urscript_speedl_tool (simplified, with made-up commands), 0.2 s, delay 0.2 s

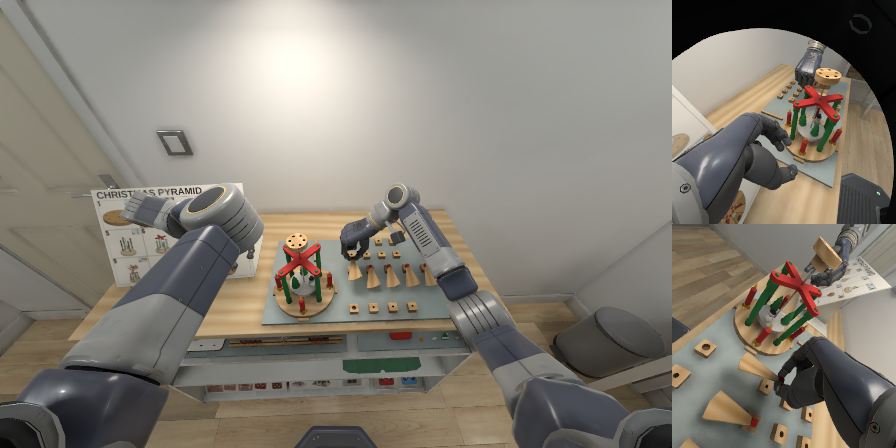R 52 532 437, 0 100 0, -100 0 -3, 0, tips 15 37 123, 16 57 124, 7 45 63, -11 43 56, -22 42 51. L -252 469 380, 44 79 -43, -70 0 -71, 28, tips 15 -25 125, 24 -69 125, 7 -68 126, -10 -40 66, -22 -39 60. Base. Camera 621, 0 67 74, 100 0 0

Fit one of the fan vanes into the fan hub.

right: speedl(in_tool([0.000, 0.000, 0.000, 0.00, 0.00, 0.00]), a=5)
right: rq_move(255)
right: set_thumb([0.000, 0.000, 0.000])
right: set_index([0.000, 0.000, 0.000])
right: set_middle([0.000, 0.000, 0.000])
right: set_ring([0.000, 0.000, 0.000])
right: set_little([0.000, 0.000, 0.000])
left: speedl(in_tool([0.000, 0.000, 0.000, 0.00, 0.00, 0.00]), a=5)
left: rq_move(179)
left: set_thumb([0.000, 0.000, 0.000])
left: set_index([0.000, 0.000, 0.000])
left: set_middle([0.000, 0.000, 0.000])
left: set_ring([0.000, 0.000, 0.000])
left: set_little([0.000, 0.000, 0.000])
set_base([0.000, 0.000, 0.00])
